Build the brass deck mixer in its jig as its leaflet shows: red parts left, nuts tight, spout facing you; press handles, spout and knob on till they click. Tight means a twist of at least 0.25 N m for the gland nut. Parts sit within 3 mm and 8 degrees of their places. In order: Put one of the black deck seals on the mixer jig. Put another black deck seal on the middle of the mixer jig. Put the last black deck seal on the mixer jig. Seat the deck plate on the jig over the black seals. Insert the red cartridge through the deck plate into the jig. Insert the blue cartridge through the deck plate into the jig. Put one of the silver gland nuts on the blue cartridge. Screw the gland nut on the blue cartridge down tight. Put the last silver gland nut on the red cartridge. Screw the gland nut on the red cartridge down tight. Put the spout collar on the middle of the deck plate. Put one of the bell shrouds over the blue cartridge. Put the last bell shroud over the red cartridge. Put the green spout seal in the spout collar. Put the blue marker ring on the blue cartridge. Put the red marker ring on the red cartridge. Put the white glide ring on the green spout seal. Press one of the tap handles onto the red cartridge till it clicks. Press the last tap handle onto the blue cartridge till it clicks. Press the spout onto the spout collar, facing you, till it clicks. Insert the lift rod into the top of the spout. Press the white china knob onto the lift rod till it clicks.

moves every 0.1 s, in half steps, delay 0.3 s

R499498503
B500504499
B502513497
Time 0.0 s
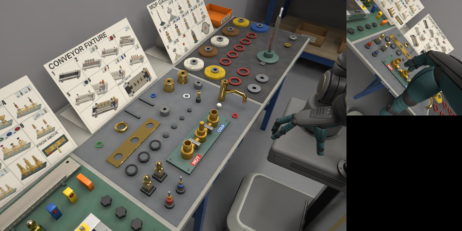C546 R569616343500600500413500550081t513490603i518589604m503590605e625563405

R498500501 B504525494
B506538491
B507550488
B508559486
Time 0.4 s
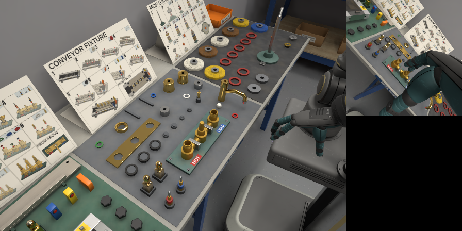C546 R566615341500600500414500550081t513490603i518589604m503590605e622563401

B509564484
B510567483
B511568483
B510565484
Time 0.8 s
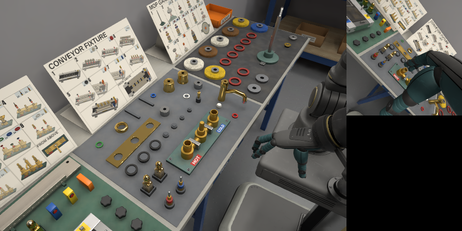C546 R549615325500600500415500553081t513490603i518589604m503590605e608563384

B509559486
B507551488
B506540490
B504528493
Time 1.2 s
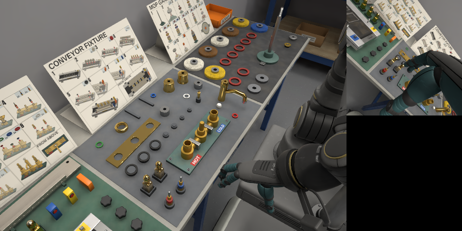C546 R529616309500600500418500557081t513490603i518589604m503590605e591563365

B502514497
hold
hold
hold
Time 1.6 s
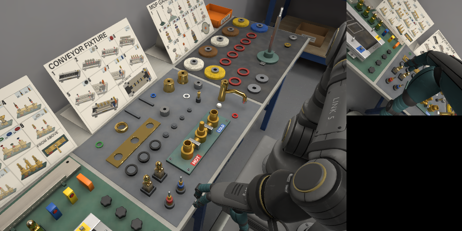C546 R520616301500600500419500559081t513490603i518589604m503590605e583563356

hold
R495500504
R469498523499506498500
R412496563497518495500
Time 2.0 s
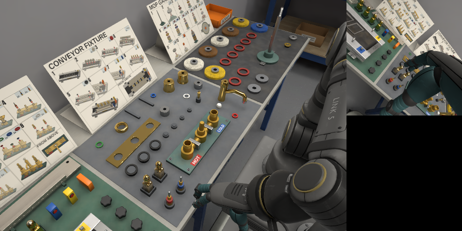C546 R520616301500600500419500559081t513490603i518589604m503590605e582563356

R341492627495534494500
R292486707496548495500
R286478774498554501500
R322474799503550505500
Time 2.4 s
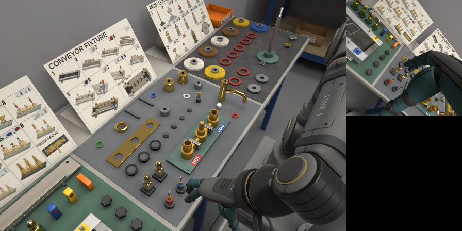C546 R510615308502600499424502565081t513490603i518589604m503590605e581563355

R380474759506540508500
R438480675
R475488589504512505500
R493494536
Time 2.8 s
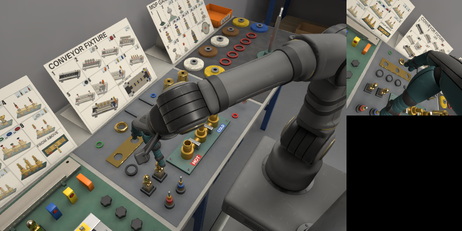C546 R481612349502600498443503582081t513490603i518589604m503590605e572564353

hold
hold
hold
hold
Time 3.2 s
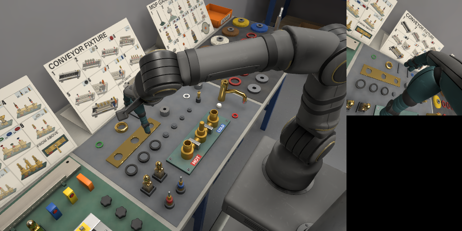C546 R478611360500600500448500585081t513490603i518589604m503590605e571565353

R500500500
hold
R500508500e500508496
R501518502e500520496
R501534502e501534497
R500548504e500546500
R500560504e500554500
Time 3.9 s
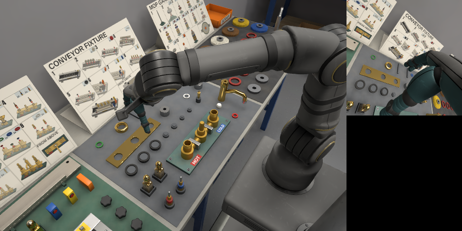C546 R478611360500600500448500585081t513490603i518589604m503590605e571565353

R499568503e500558500
R501564502e500558500
R501560502e500558500
R501558502e500558500
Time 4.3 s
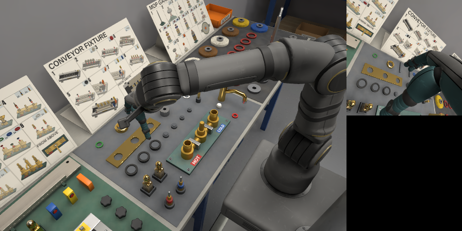C546 R478619361500600500448500585081t513490603i518589604m503590605e571573353

R501558502e500558500
R501558502e500558500
R501556502e500558500
R499556503e500558500
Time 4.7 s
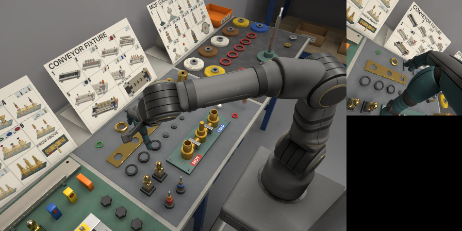C546 R478629360500600500448500585081t513490603i518589604m503590605e571582353

R499556503e500558500
R499556503e500558500
R502558504e500558500
R502558504e500558500
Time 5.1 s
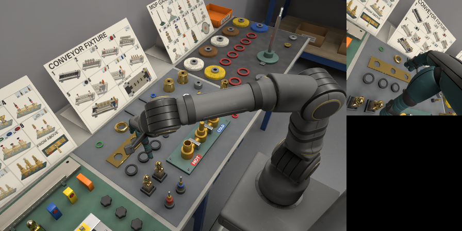C546 R478638360500600500448500585081t513490603i518589604m503590605e571591353

R501558502e500558500
R501556502e500558500
R500554500e500558500
R501546502e500558500
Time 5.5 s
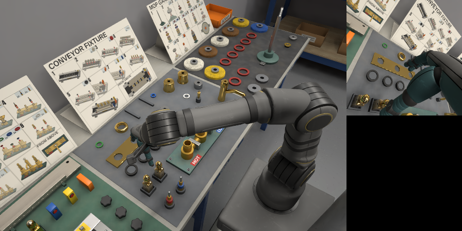C546 R478647361500600500448500585081t513490603i518589604m503590605e571600353

R501534502e500548500
hold
hold
hold
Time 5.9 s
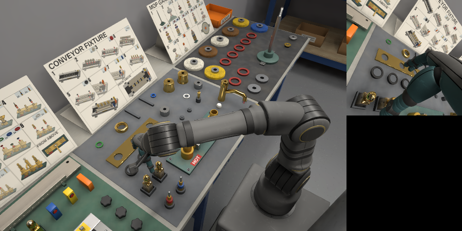C546 R478655360500600500448500585081t513490603i518589604m503590605e571609353

R499502503
hold
hold
hold
hold
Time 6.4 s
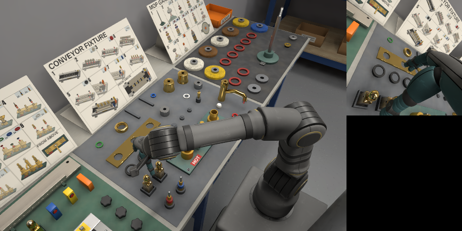C546 R478657361500600500448500585081t513490603i518589604m503590605e571611353

hold
Ri501500500m501500500
Ri502500500
Rm502500500
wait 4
R497488504500496500500t500502501i500495501m500497500
R494482507500490500500t500508501i500489501m500492500
R488488512500478500500t500512501i500486501m500488500
R482506519500468500500t500512501m500488500
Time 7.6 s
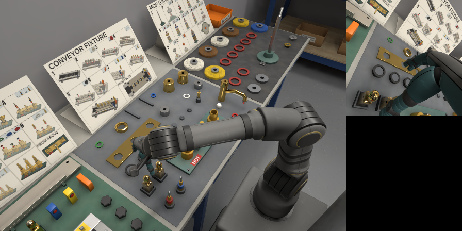C546 R478657361500600500448500585081t513490603i520588605m505589605e571611353

R478522524500460500500i500496500m500495500
R474530525500456500500t500506499i500498500m500495500
R472530526498452501500t500501500i500496500m500496500
R472530526498452501500t500495499i500499500m500498500
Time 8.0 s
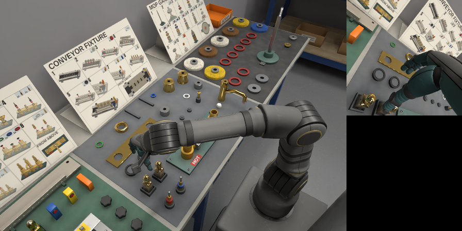C546 R475656363500600500436500577060t513503606i520575606m505577605e572610354

R473532528498452501500t500500499m500499500
R475534527500452500500t500510499i500496500m500495499
R474540525500452500500t500498500i500501500m500499500
R474548525499452503500t500501500i500501500
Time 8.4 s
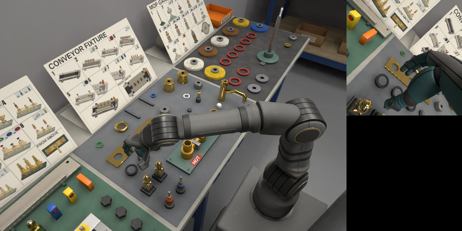C546 R471661366501600500419501558059t513502605i520573606m505574605e572610356

R472568526499452503500t500497500m500503501
R473584528499454503500m500502500
R477590526501458502500m500501500
R480580523501466502500
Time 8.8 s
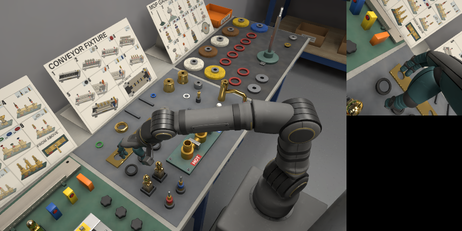C546 R467669370501600500406501535055t513505605i520573606m505573605e570611356

R488556517501478502500
R493530510500488500500
hold
hold
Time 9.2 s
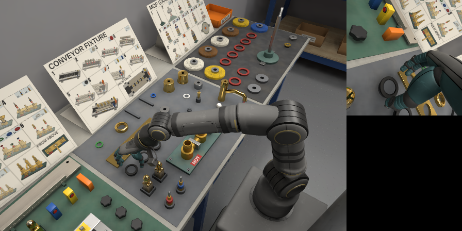C546 R464681373500600500401500516056t513505605i520573606m505574605e564612356

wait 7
R498508501
R496520502
R496530502
R498532501
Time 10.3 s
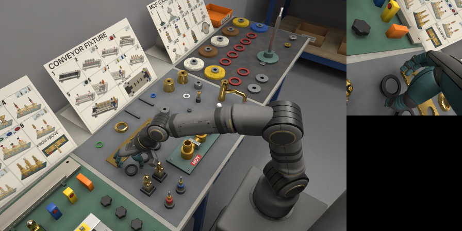C546 R463683374500600500401500514056t513505605i520573606m505574605e563613356

R500524500
R500514500
hold
Rt500501500i500498500m500497500
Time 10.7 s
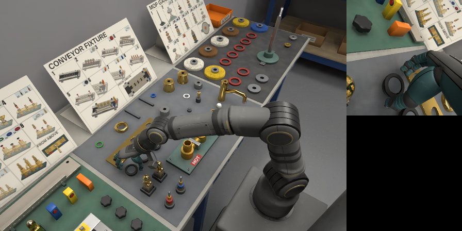C546 R463687374500600500401500514056t513505605i520573606m505574605e561613356

Rt500507500i500493500m500492500
Rt500510500i500489500m500488500
Rt500510500i500489500m500490500
Rt500508500i500495500m500495500
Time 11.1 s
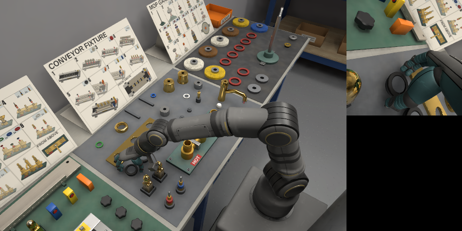C546 R463688374500600500401500514055t513505605i520573606m505573605e560614356

Rt500500499i500499499m500500499
Rt500505499i500498499m500498499
Rt501509498i500496499m500496498
Rt501511499i500495500m500495499
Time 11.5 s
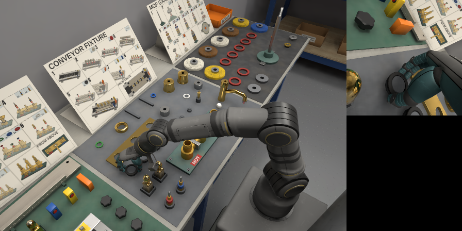C546 R463688374500600500401500514039t513512605i520564606m505564606e560614356

Rt501511499i499494500m500494499
Ri499493499
Rm500493499
Rm500494499
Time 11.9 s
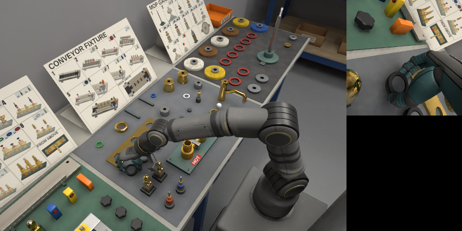C546 R463688374500600500401500514038t513513604i520564605m505564605e560614356

hold
hold
R502472504
R506442504
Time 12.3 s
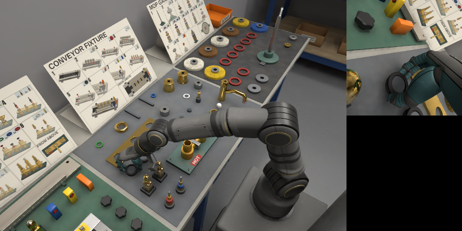C546 R463688374500600500401500514038t513512605i520563605m505563605e560614356

R524408509500504500500
R542390514500508500500
R558384521500512500500
R570390527500514500500
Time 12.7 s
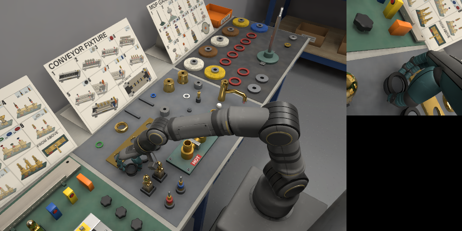C546 R463684374500600500401500514038t513512605i520563605m505563605e563613356

R586420533500518500500
R603456536500522500500
R619488542500526500500
R629506544499528498500
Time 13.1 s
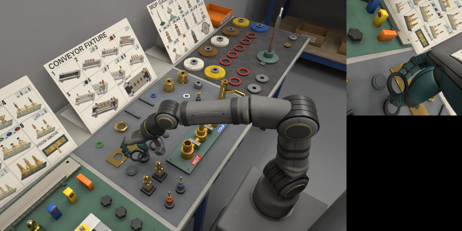C546 R472666377500600500402500519038t513512605i520563605m505563605e577610360

R634514546499528498500e629524526
R633520544499528498500
R620526539501526497500
R599532533501522497500
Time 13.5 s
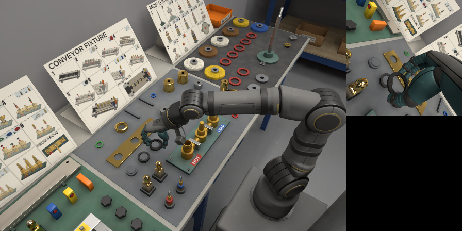C546 R490664382499600500405499533038t513512605i520563605m505563605e596611364

R566526522
hold
hold
hold
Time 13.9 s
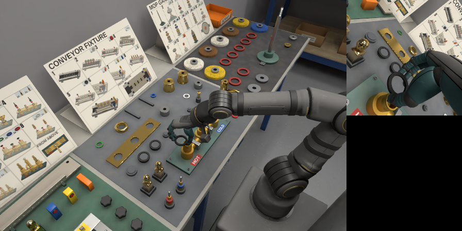C546 R508667388499600500411499545038t513512605i520563605m505563605e611616364

hold
hold
R498504501
R496508500
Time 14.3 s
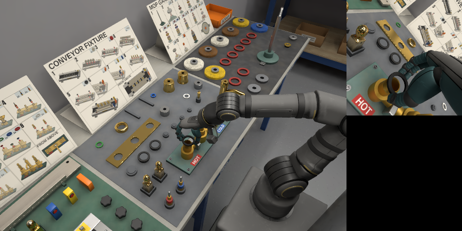C546 R511669389500600500411500546038t513512605i520563605m505563605e612616364

R496510500
R498510501
R498512501
R499512503
R498514501
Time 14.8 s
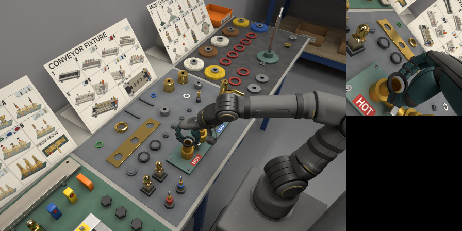C546 R511670389500600500411500546038t513512605i520563605m505563605e612616364

R501516502
R500524500
R500532500
R498540501
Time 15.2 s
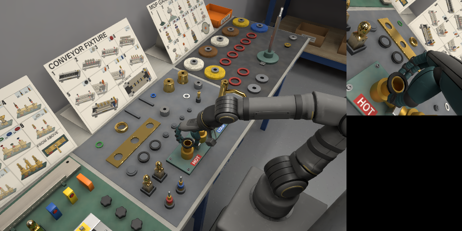C546 R511672389500600500411500546038t513512605i520563605m505563605e611616364

R501542502
R501532502
hold
hold
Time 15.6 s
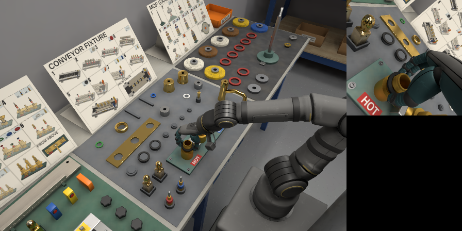C546 R511678389500600500411500546038t513512605i520563605m505563605e610615363

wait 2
Rt500506500i500497500m500497500
Rt500499500i500499500m500499500
Ri500501500m500501500
Rt500498500i500502500m500502500
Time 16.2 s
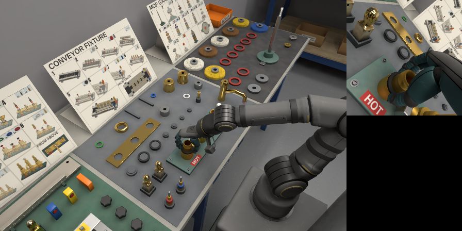C546 R511680389500600500411500546038t513512605i520563605m505563605e610615363

Rt500498500i500502500m500503500
Rt500497500i500503500m500503500
Rt500495500i499508500m500508500
Rt500497500m500506500
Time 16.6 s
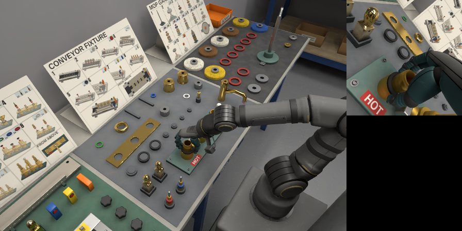C546 R511680389500600500411500546043t513510605i520565605m505565606e610615363

Ri500505500
Ri500501500
hold
hold
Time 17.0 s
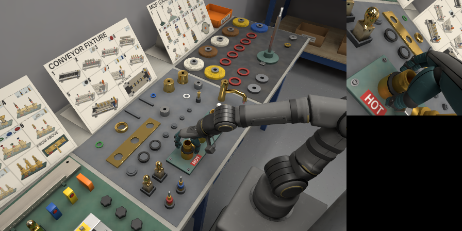C546 R511680389500600500411500546053t513506605i520572605m506572606e610615363

R498470501t500499500i500501500m500502500
R496440502
R489414501
R478410501500496500500e493498514
R446434497500490500500e455484517
R409466494500484500500
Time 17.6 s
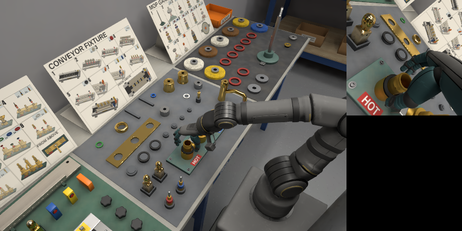C546 R510673389500600500411500547055t513506605i520573605m506573606e611615363

R381508491500480500500
R370540492500478500500
R372566491501478502500
R378580493501478502500
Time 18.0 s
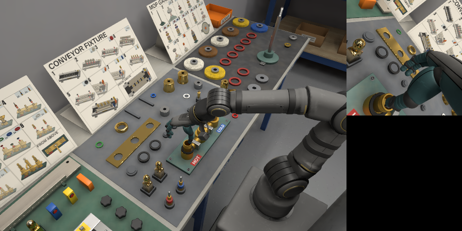C546 R499665388500600500409500540055t513506605i520573605m506574606e601612365

R394580494501482502500
R411572498501484502500
R440550499
hold
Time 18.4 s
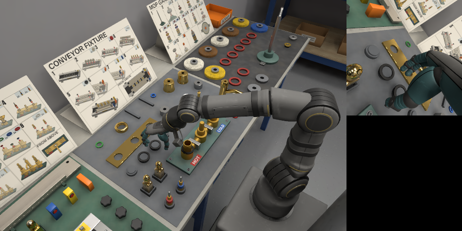C546 R480676387501600500404501529055t513505605i520573605m506574606e579610361

hold
hold
hold
hold
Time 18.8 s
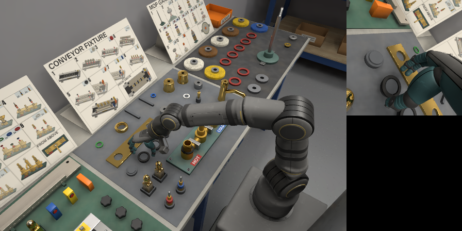C546 R473682386501600500403501525055t513505605i520573605m506574606e569611358

R499510503
R498522505
R498532505
R500534504
R501526502
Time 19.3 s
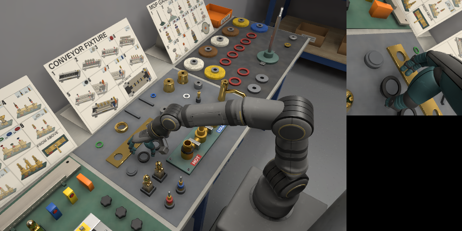C546 R473683386500600500403500525055t513505605i520573605m506574606e569611358

hold
hold
Rt500501500i500498500m500497500
Rt500507500i500492500m500491500
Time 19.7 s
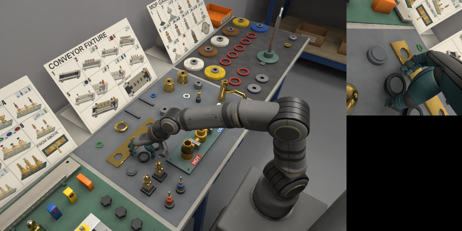C546 R473688387500600500403500525055t513505605i520573605m506574606e567612358

Rt500511500i500488500m500488500
Rt500511500m500493500
Rt500503500i500495500m500494500
Rt500501499i500499499m500498499
